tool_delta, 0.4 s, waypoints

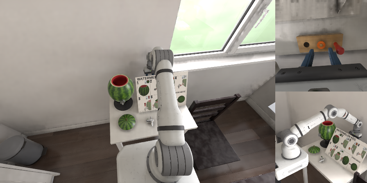R 112 728 781, 0 100 0, -98 0 -19, 42. Base. Head -10 50. Camera 837, 0 77 64, 100 0 0

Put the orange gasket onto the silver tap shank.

R499500553 B500500500
